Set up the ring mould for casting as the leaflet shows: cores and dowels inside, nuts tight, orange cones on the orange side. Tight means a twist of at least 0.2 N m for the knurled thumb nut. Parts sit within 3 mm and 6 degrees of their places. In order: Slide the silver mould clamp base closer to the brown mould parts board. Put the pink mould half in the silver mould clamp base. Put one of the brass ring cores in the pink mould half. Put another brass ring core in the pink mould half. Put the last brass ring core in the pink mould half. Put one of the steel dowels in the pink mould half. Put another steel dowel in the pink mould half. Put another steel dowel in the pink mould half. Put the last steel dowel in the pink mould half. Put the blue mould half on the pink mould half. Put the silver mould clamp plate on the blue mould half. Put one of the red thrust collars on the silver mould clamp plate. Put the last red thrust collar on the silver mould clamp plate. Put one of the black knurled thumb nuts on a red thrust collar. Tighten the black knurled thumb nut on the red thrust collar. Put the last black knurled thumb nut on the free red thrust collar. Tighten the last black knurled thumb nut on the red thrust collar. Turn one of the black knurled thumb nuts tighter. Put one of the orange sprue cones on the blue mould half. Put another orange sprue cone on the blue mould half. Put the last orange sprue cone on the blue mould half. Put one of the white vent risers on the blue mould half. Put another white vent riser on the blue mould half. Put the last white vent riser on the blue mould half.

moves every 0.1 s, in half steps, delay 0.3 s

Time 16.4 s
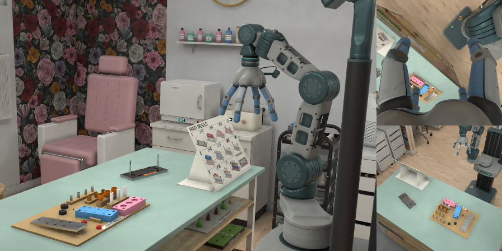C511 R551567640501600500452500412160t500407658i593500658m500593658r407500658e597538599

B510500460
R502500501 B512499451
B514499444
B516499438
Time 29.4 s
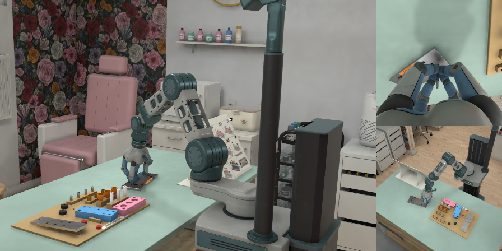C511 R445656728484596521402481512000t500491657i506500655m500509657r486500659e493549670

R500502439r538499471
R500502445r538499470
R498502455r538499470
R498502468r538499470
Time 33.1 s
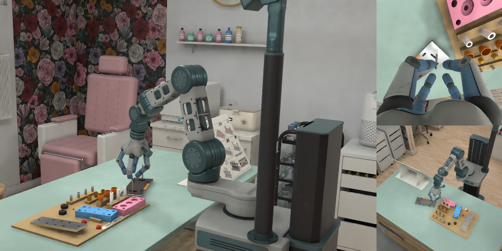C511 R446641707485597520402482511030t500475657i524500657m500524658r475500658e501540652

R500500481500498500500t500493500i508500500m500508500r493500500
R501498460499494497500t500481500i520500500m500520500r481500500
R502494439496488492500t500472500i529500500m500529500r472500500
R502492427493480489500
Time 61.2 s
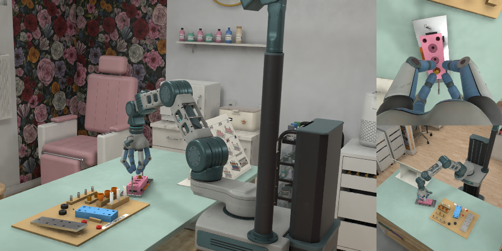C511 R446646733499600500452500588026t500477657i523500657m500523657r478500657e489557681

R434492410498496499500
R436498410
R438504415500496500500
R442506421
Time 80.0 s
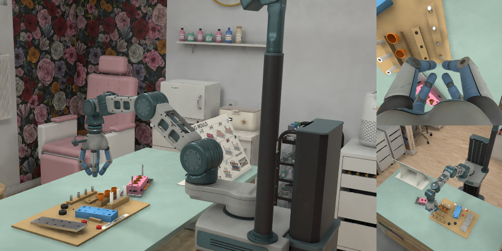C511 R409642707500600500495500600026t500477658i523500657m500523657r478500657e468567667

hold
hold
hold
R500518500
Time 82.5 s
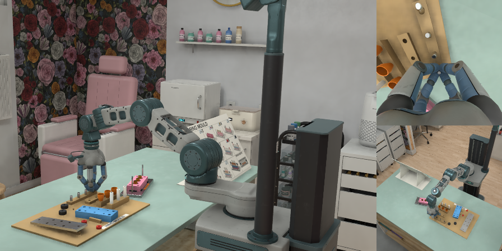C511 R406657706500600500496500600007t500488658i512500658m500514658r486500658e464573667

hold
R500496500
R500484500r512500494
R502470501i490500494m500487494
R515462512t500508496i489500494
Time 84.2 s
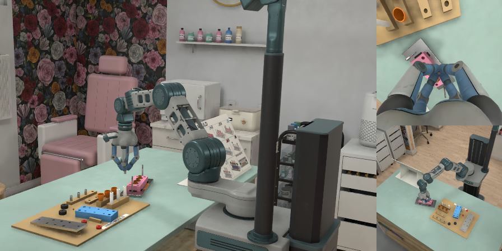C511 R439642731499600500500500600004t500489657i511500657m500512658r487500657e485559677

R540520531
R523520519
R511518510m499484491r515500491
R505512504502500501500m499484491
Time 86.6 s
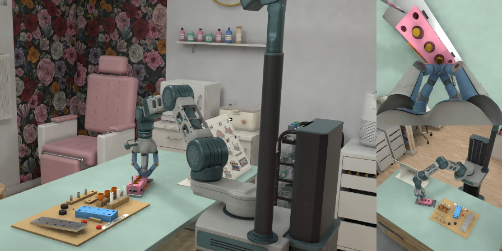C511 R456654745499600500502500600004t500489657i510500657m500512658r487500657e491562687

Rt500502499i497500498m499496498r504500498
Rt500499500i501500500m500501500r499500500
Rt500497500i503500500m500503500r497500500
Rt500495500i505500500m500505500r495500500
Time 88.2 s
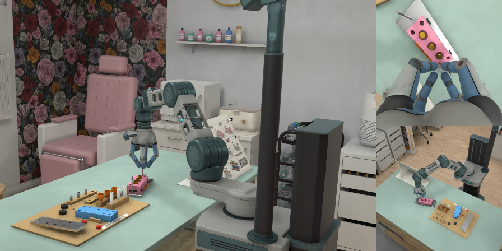C511 R454641743499600500502500600018t500481657i519500657m500519658r481500657e492558684

R427458437500508500500
R425470436498508499500
R425484434498510499500
R422496431500510500500
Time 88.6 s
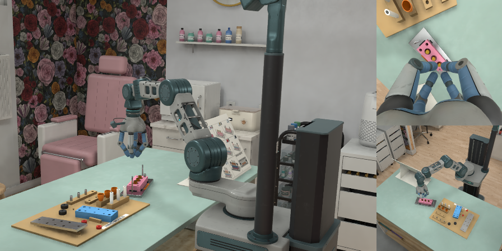C511 R444629734499600500507500600018t500481657i519500657m500519658r482500657e489555677

R422506431500508500500
R422516431500508500500
R425526434499508502500
R429534436499508502500
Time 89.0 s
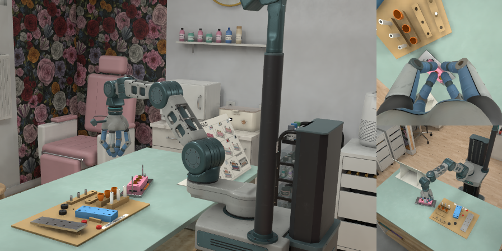C511 R426625718500600500514500599018t500481657i519500657m500519658r482500657e481557670

R437544443500508500500
R447552452500506500500
R459556465
R474552478501502503500
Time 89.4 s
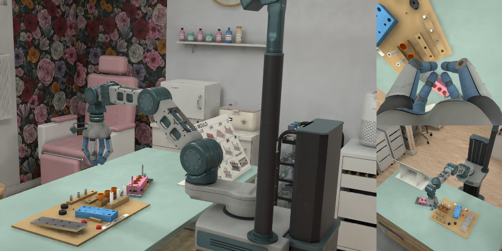C511 R410631704500600500520500598018t500481657i519500657m500519658r482500657e471562665

R486542487
R492530491
R497516497
hold
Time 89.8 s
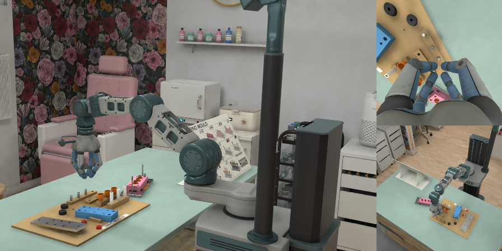C511 R402642697500600500523500597018t500481657i519500657m500519658r482500657e465568661

R500500500
hold
hold
R500518500
R501536498
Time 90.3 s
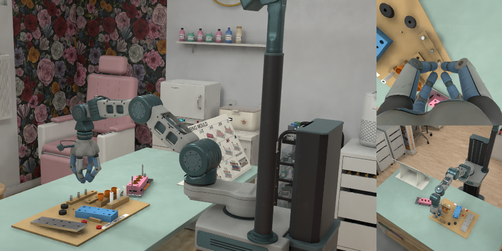C511 R402645696499600500523500597018t500481657i519500657m500519658r482500657e464568661

R501544498
R501542498
R502536501
R500526500
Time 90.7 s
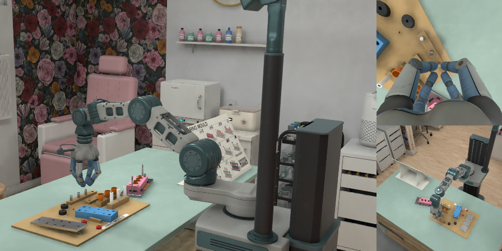C511 R401650696499600500523500597018t500481657i519500657m500519658r482500657e463569661

R500512500
hold
hold
Rt500505500i495500500m500494500r504500500
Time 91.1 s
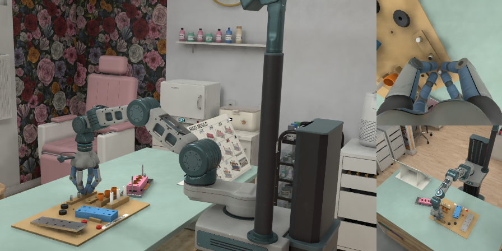C511 R402657696499600500523500597018t500481657i519500657m500519658r482500657e462571661

hold
Rt500505500i495500500m500494500r505500500
Rt500505500i495500500m500494500r505500500
Rt500505500i495500500m500499499r505500500
Rt500502499i499500499m500497498r501500499
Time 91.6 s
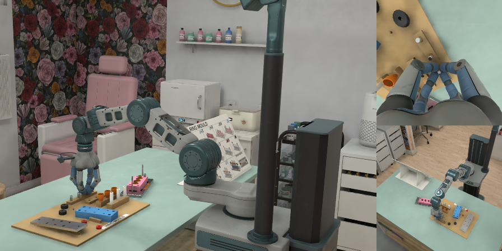C511 R402657696499600500523500597011t500485658i516500657m500515658r484500657e462571661

R500502500t500505497i493500496m500491495r506500496
Rt500508495i488500493m500484492r512500493
Rt500510494i485500491m500482490r515500491
Rm500483491r514500492
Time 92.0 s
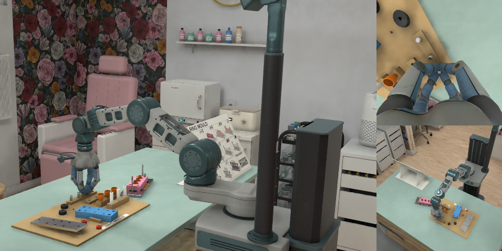C511 R402657696499600500523500597007t500488659i513500658m500514658r487500658e462571661

Ri486500492
hold
hold
R500484500
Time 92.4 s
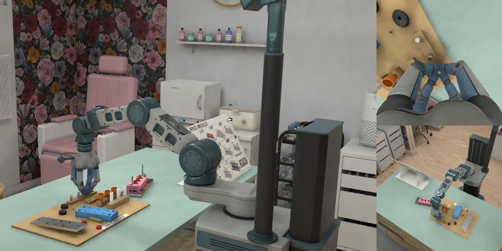C511 R402657696499600500523500597004t500488657i512500657m500512658r488500657e462571661

R503468503
R516458516
R531458532
R548464552
R560470567498502499500
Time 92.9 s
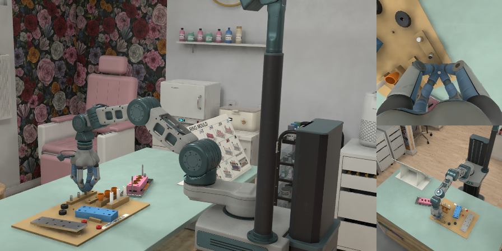C511 R402655696499600500523500597004t500488657i512500657m500512658r488500657e463570661

R571478577498504499500
R577484583
R577490583501502498500
R577494583501504498500
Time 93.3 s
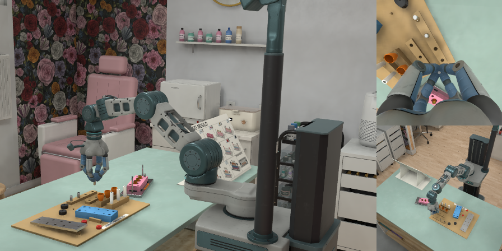C511 R411646706499600500523500597004t500488657i512500657m500512658r488500657e469565666

R577498583
R577502583500504500500
R571506575
R560510565500502500500e524512534
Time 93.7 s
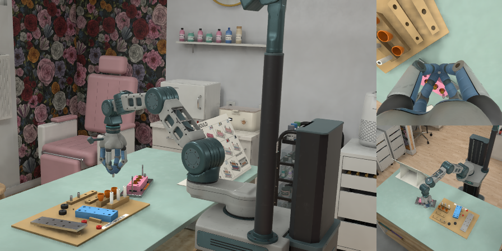C511 R427644724499600500525500597004t500488657i512500657m500512658r488500657e478562675

R548514552
R535516540501502498500
R524516529
R511514517
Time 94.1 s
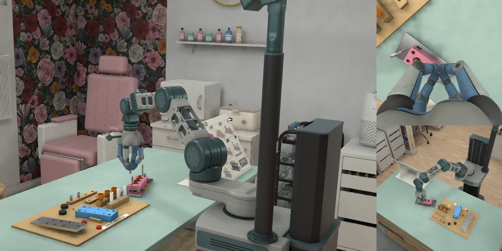C511 R443645740499600500527500596004t500488657i512500657m500512658r488500657e485563684

R504508506
hold
R500500500
hold
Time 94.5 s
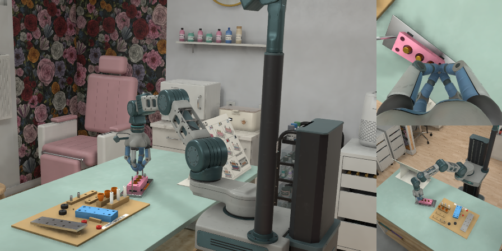C511 R448648746500600500528500596004t500488657i512500657m500512658r488500657e487566688

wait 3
R498502499
R496506499499500502500
R496508499
R500510500
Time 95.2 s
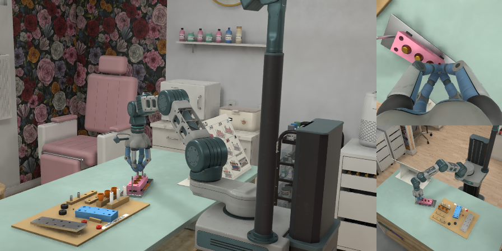C511 R448649746500600500528500596004t500488657i512500657m500512658r488500657e487566688

R500510500
R500510500
R498510499
R498510499
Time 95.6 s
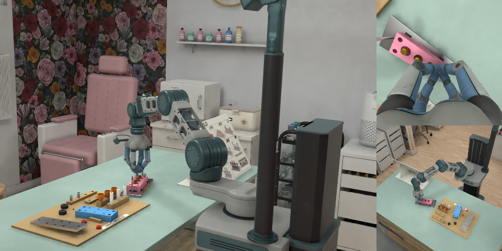C511 R448650746499600500528500596004t500488657i512500657m500512658r488500657e487567688

R500510500
R501510498
hold
hold
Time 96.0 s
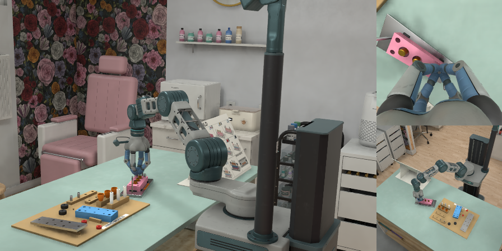C511 R448652746499600500528500596004t500488657i512500657m500512658r488500657e486568689

hold
Rt500504498i493501497m500491496r507501497
Rt500499500i501500500m500499500r500500501
Rt500498500i502500500m500502500r498500500
Rt500496499i504500499m500504499r496500499
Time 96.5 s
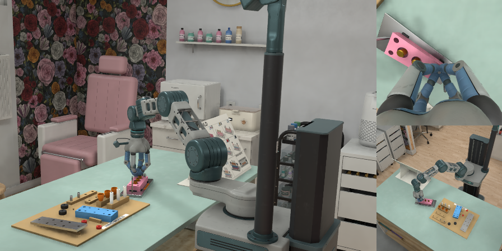C511 R448654746499600500528500596004t500488657i512500657m500512658r488500657e486568689

Ri504500499m500504499r496500499
Rt500497500i503500500
Rr499500500
hold
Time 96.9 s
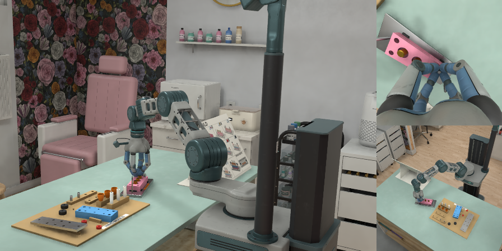C511 R448654746499600500528500596008t500486657i514500657m500514658r486500657e486568689

R500490500
R499472497
R484460484
R464462462
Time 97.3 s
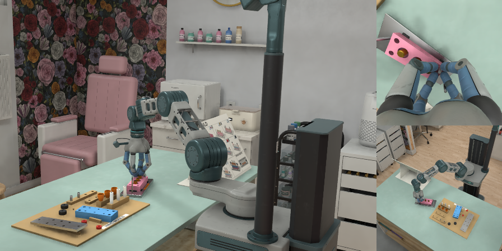C511 R447654746499600500528500596015t500483657i517500657m500517658r483500657e486568689

R446472441500498500500t500499500m500502500
R439478426i501500501m500501500r499500501
R436482417501498498500t500499501
R429482412i501500500
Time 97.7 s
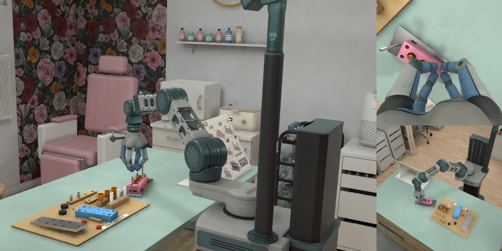C511 R444647743499600500528500596015t500483657i517500657m500517658r483500657e486565685

R425488411500496500500
R426494413
R428498414500496500500
R425500415
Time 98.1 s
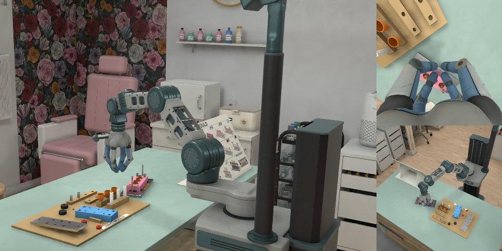C511 R428642723500600500527500596018t500482658i518500657m500518658r482500658e479562675

R427502416
R432502420498498499500
R439504426
R445510439499498502500
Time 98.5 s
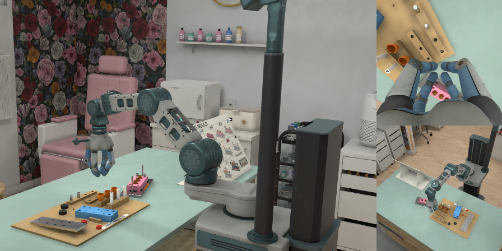C511 R412642705500600501524499597018t500482658i518500657m500518658r482500658e471563665

R458514456499498502500
R472516469
R485512482
R494506492
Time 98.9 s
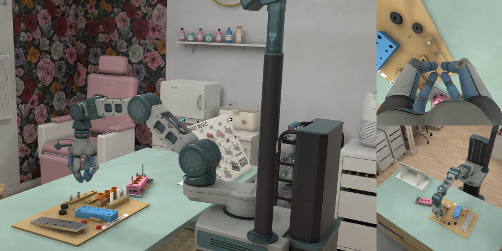C511 R399643691500600500523500597018t500482658i518500657m500518658r482500658e463567658

hold
hold
hold
R502516501
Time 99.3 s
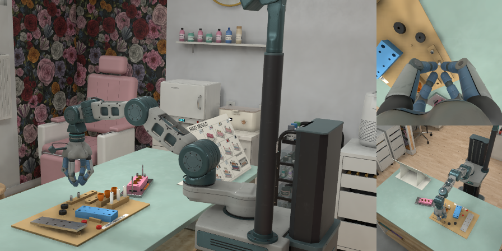C511 R396645687500600500523500597018t500482658i518500657m500518658r482500658e461570656

R502532501
R500544500
R500544500
R500534500
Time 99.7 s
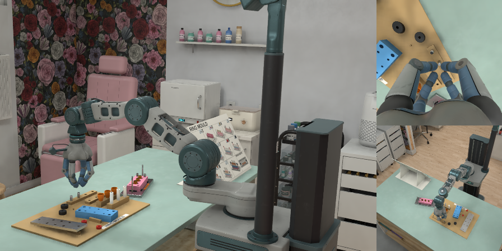C511 R397648687499600500523501597018t500482658i518500657m500518658r482500658e461570656

R500524500
R500512500
R500504500
hold
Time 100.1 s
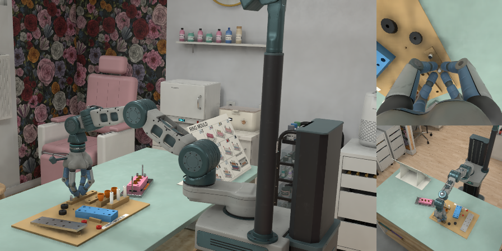C511 R397655687500600500523501597018t500482658i518500657m500518658r482500658e459572656

hold
Rt500506500i496500500m500495500r505500500
hold
Rt500506500i496500501m500495500r505500500
Rt500506500i496500501m500495500r505500500
Rt500501500i495500500m500499500r506500500
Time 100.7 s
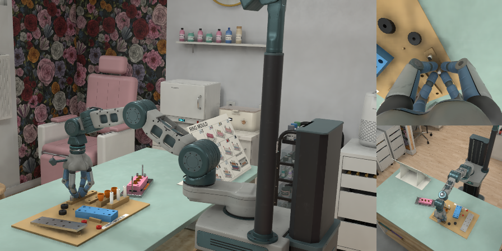C511 R397657687499600500523501597017t500482658i518500657m500518658r482500658e459573657

Rt500500499i494500499r500500499
Rt500505497i495500497m500494497r505500497
Rt500510496i491500495m500488494r511500494
Rt500512495i487500492m500484492r516500492
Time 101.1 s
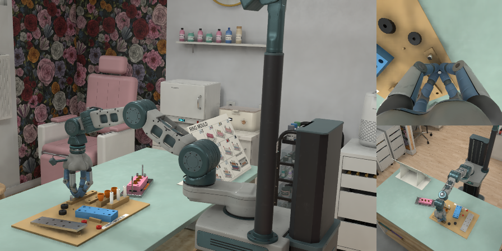C511 R397657687499600500523500597007t500488659i513500659m500514659r487500659e459572657

Rt500509496i489500494m500487493r513500493
hold
R500498500
R500486500
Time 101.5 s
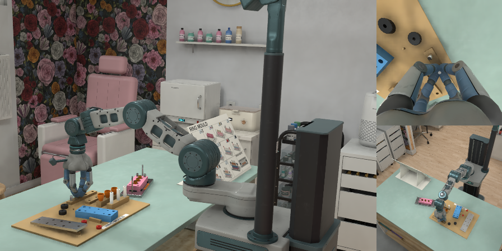C511 R397657687499600500523501597005t500489658i512500658m500513658r488500658e459573657

R502470501
R513456506
R529450514
R547446524
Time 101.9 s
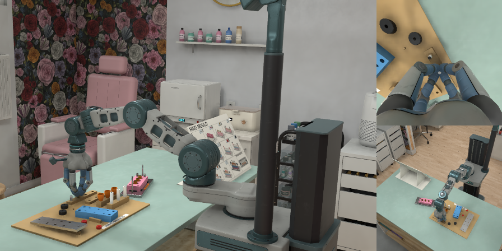C511 R397656687499600500523500597005t500490658i512500658m500513658r488500658e459572656

R561444531500502500500
R574446538t500510495i488500494m499485493r514500493
R584448546501504498500t500511494i486500492m499484491r515500491
R589456549i485500491m499482490r517500490
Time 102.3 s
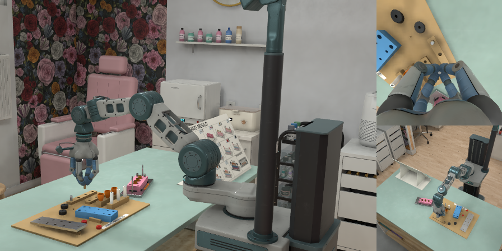C511 R404644691499600500523500597005t500490658i512500658m500513658r488500658e465565657

R590464552499504497500m499482490
R593476551t500511494m499483491
R594486551m499483491r516500491
R591502550500502500500t500510495i487500493m499484492r515500492
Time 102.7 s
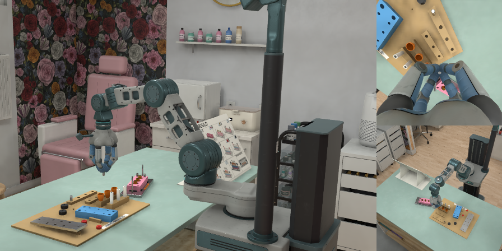C511 R422634700499600500525500597004t500490658i512500657m500513658r488500658e477554658

R585520548500504500500t500511494i485500492m499483490r516500491
R569542539t500510495i487500493m499485492r514500492
R552554526501502498500t500508496i490501495m499487493r512501494
R533556515t500509495i488501493m499485492r514501492
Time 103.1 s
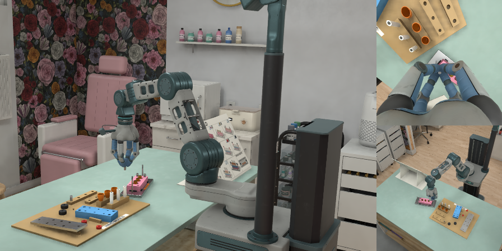C511 R439632710499600500527500596004t500490658i512500657m500513658r488500658e489548661

R516550508t500510495i486501493m499483491r515501492
R507538504t500511494i485501492m499482490r517501491
R503524503i485501492m499482490r517501491
R502512501t500510495i487501493m499485492r514501492
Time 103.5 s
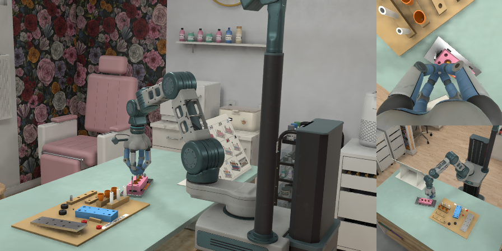C511 R451644716499600500528500596004t500490658i512500658m500513658r488500658e492547665

Rt500508496i490501494m499487493r512501493
Ri490501494m499487493r512501493
Rm499486493r512501494
Ri489501495m499486493r512501494
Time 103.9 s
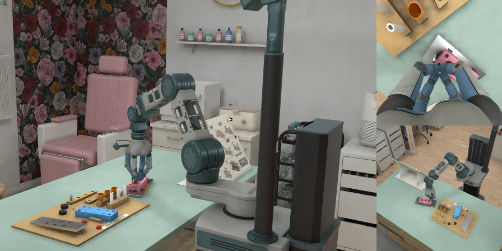C511 R452648717499600500528500596004t500490658i512500658m500513658r488500658e491549667

hold
R500504500
R500508500i489501494m499486492r512501493
R500510500i489501494m499486492r512501493
R498510499i489501494m499486492r512501493
